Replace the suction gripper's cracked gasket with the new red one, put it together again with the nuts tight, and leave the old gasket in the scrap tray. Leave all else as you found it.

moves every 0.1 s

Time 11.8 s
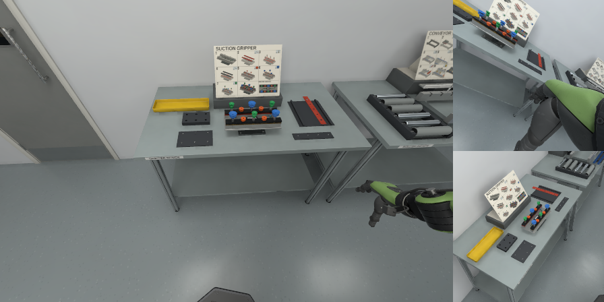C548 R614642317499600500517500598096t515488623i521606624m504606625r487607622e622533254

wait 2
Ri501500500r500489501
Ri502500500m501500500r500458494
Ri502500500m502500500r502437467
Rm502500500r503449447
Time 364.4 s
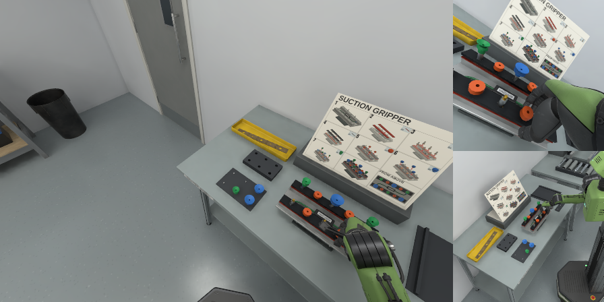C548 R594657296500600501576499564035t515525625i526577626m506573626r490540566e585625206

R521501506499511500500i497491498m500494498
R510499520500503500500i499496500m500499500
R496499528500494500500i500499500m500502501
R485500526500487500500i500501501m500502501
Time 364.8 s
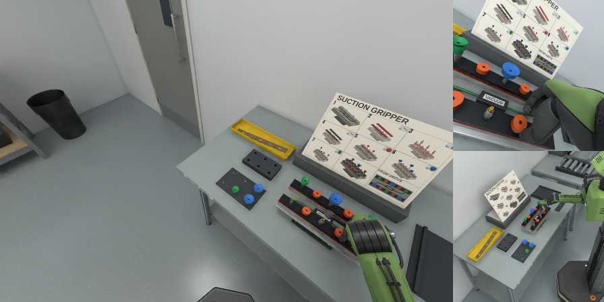C548 R598658302500600500580500560032t508520625i523568625m506568625r490540566e584627215

R476499516500484500500t508504499i500501500
R474499506501486500500t513511499m500501500
R481500491500491500500t507509499
R490500478500498500500t501502500
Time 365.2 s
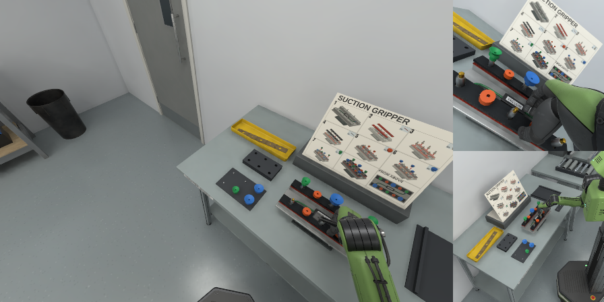C548 R589658304500600500568500574029t517525624i523569625m506569625r490540566e578630214

R504500472500506500500t498499500
R516500474500512500500
R524502482499516500500m498488498
R527502491499517500500m499485497
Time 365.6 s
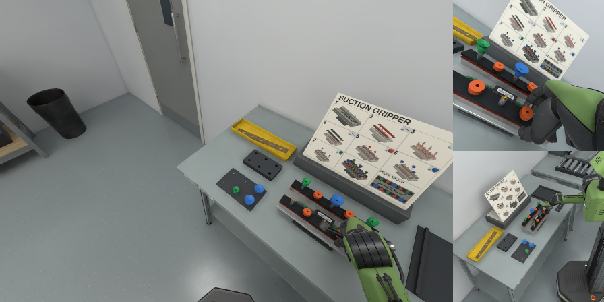C548 R593657296500600500576499565035t515525624i526577626m506572626r490540566e585625206

R520501506499512500500i498490499m500495499
R510499521500503500500i499496500m500501500
R496500528500493500500i500499500
R485500525500487500500i500501500
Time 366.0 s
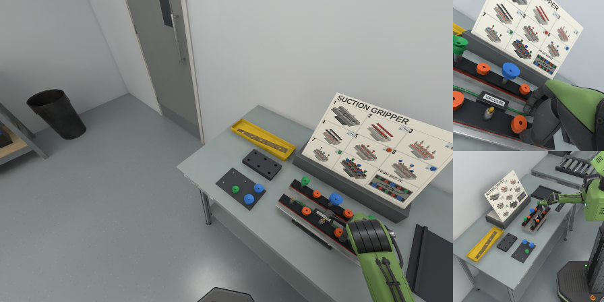C548 R598658302500600499580500560033t508520624i523568626m506569625r490540566e584627215

R477499516501485500500t508505501
R475499506501486500500t512510501
R480500491500491500500t506509500
R490500478500497500500t501502500
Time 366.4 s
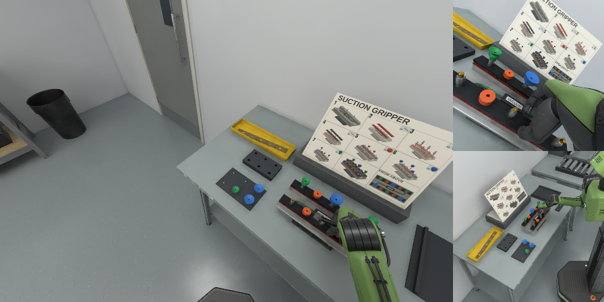C548 R589658304500600500568500573028t517525625i523569626m506569625r490540566e578630214

R504500473500505500500t498499500
R516500474500512500500
R524502482499517500500m498489498
R527502491498518500500m498485497
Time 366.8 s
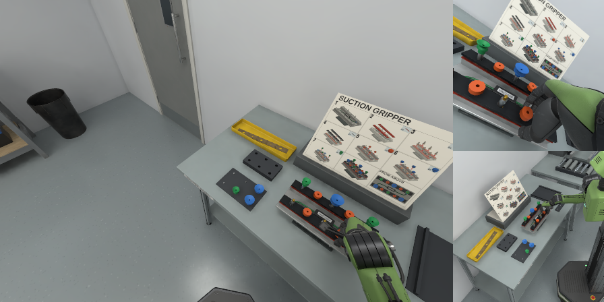C548 R593657296500600501576499565035t515525625i526577626m506573626r490540566e585625206

R521501506i498491499m500494499
R511499520500503500500m500499500
R496500527500493500500i500499500m500502501
R484500525500487500500i500501500m500502500
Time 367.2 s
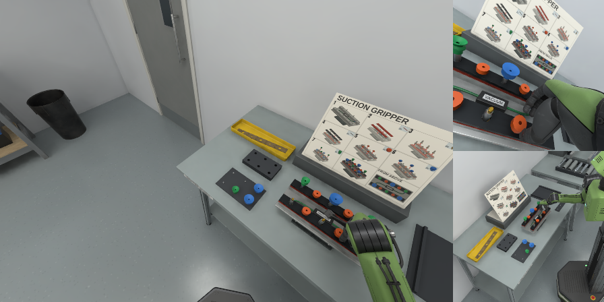C548 R598658302500600499580500560032t508520625i524568626m506568625r490540566e585627215

R476499517501484500500t508504500
R475499506501486500500t512510500
R481500491500491500500t506508499
R490500478500498500500t501502499
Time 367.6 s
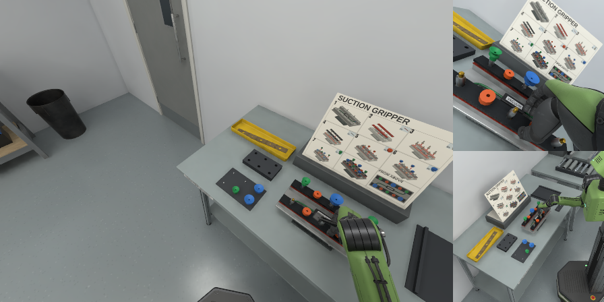C548 R589658304500600499568500574029t517525625i524569626m506569625r490540566e578630214

R504500473501506500500t498499500
R516500474500512500500
R524502482499516500500m498489498
R527502491498517500500m498486497
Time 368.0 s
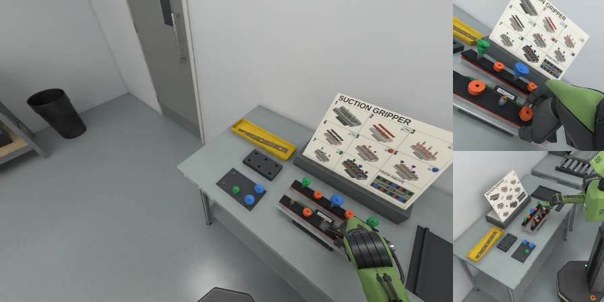C548 R593657296500600501576499565035t515524624i526577626m506572626r490540566e585625206

R520501506499512500500i498491499m500494499
R510499520500503500500m501500500
R496500528500493500500i500499500m500502501
R485500526500487500500i500501500
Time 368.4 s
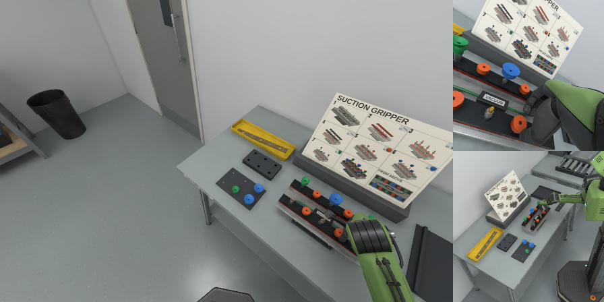C548 R598658302500600499580500560033t508520624i524568625m507568625r490540566e584627215

R477499516501485500500t508505500m500501500
R475499506501486500500t512511500
R480500491500491500500t507509499
R490500478500497500500t501502500
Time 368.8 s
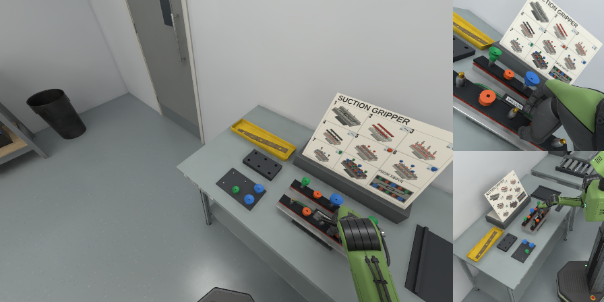C548 R589658304500600500568500573028t517526624i524569626m507569625r490540566e578630214

R504500472500506500500t498499500
R516500474500512500500
R524502482499517500500m497489498
R525503491499516500500i498495499m498485497
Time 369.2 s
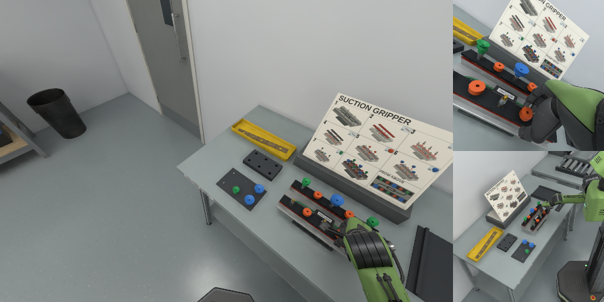C548 R593657296500600501577499564035t515525624i526577626m507573626r490540566e585625206

R510502504499505500500i497491499
R492500516499493500500i499496499m500499500
R488500516500491500500i500499500m500502501
R494500508
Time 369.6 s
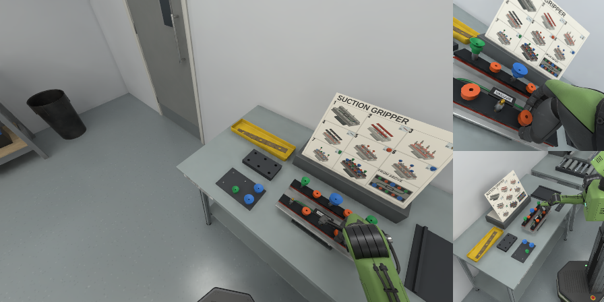C548 R594658300500600500576500565028t515525624i523568625m506568625r490540566e583627212

Ri500501500m500502500
R501500499500500500500
hold
R499500501
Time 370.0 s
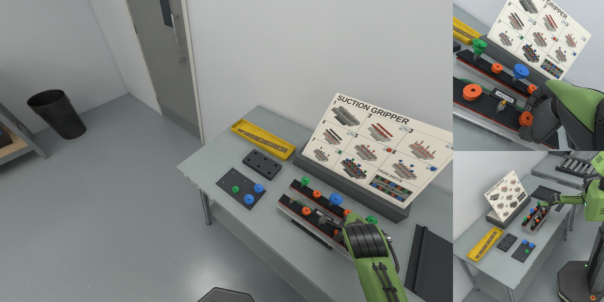C548 R594658301500600500575500566030t515525624i523569625m506569625r490540566e582627212

hold
hold
R509500489500507500500
R517500483500512500500
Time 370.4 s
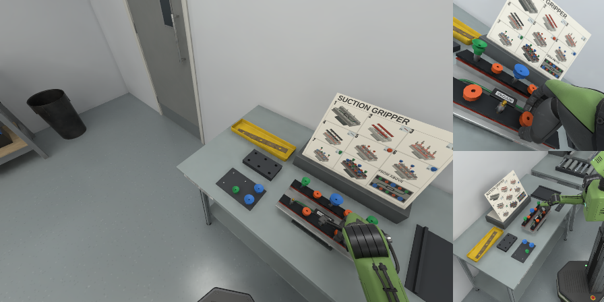C548 R595658299500600500577500564030t515525624i523569625m506569625r490540566e584627211

R516500496500509500500
R508500515500502500500
R495500526500493500500
R484500525500487500500
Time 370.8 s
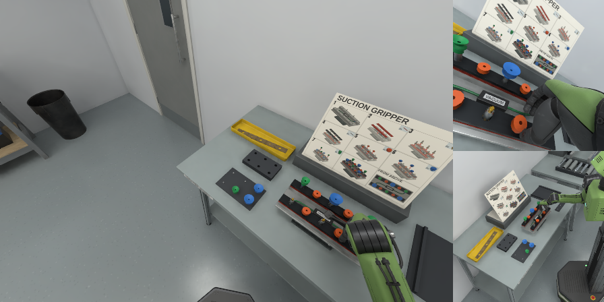C548 R598659302500600499580500560034t508521624i523569625m506569625r490540566e584627215

R476499517501485500500t508504500
R475499506501486500500t512510500
R481500490500491500500t507508499
R490500478500497500500t501502500
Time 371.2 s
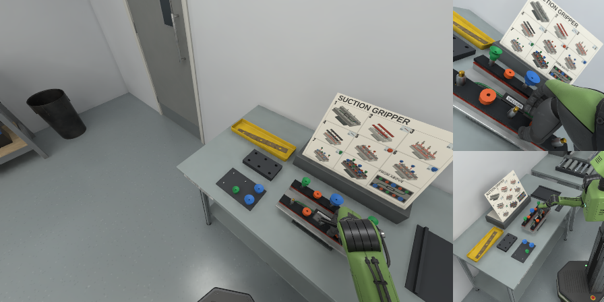C548 R589658304500600500568500574029t517525624i523569625m506569625r490540566e578630213

R504500473500505500500t499499500
R516501475500512500500t498499500
R524502482499517500500m498488498
R527502491498517500500i498494499m499485497
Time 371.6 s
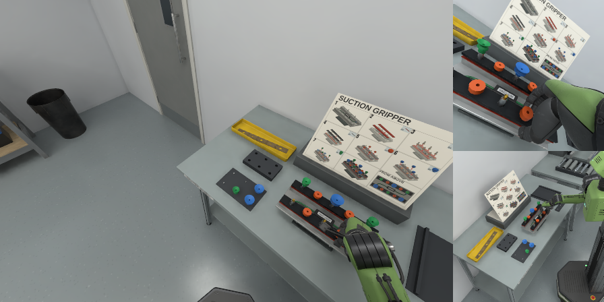C548 R594658296500600501576499565035t516525624i525577626m506572626r490540566e585625206

R520501506499511500500i498491499m500495499
R510500521500503500500m500501500
R496500528500494500500i500500501
R485499526500487500500i500501500
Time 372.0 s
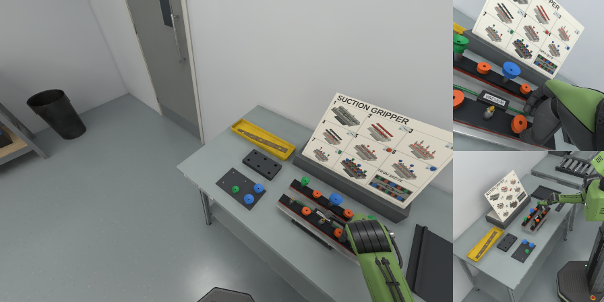C548 R598659302500600499580501560033t508520624i523568625m506569625r490540566e584627215

R477499516501484500500
R475499506501486500500t512510500
R480500490500491500500t507510499
R490499478500498500500t501502500
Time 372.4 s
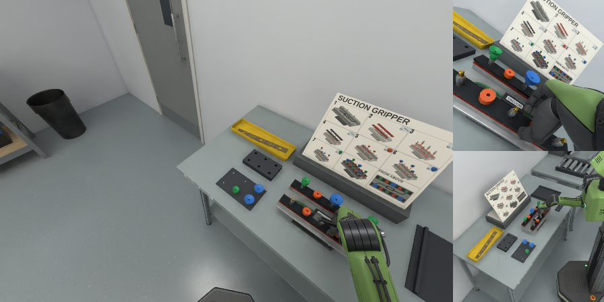C548 R589658304500600500568500574029t517525624i523569625m506569625r490540566e578630214

R504500472500506500500
R516501474500512500500t498498500
R524502482499516500500m498488497
R527502491498517500500m499485497
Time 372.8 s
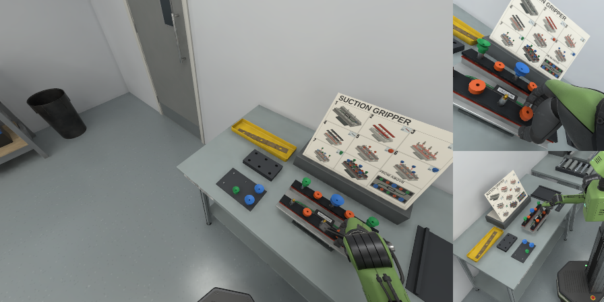C548 R593658296500600501576499565035t516525624i525577626m506572626r490540566e585625206

R521501506499511500500i498490499m500495499
R510500521500503500500i500496500m500500501
R495500528500493500500i500499500m500502500
R484499526500487500500i500501500m500502500
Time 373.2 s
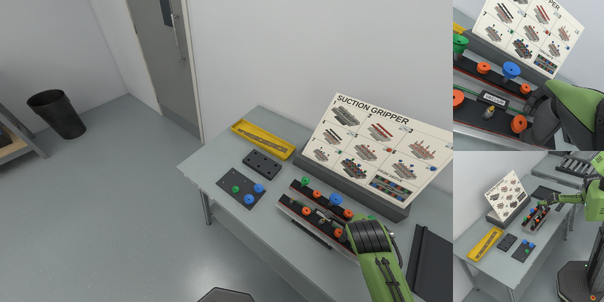C548 R598659302500600499580501560033t508520624i524568625m506568625r490540566e584627215

R477499516501485500500
R475499506501486500500t511510500
R481500490500491500500t506508500
R490499478500498500500t501502500
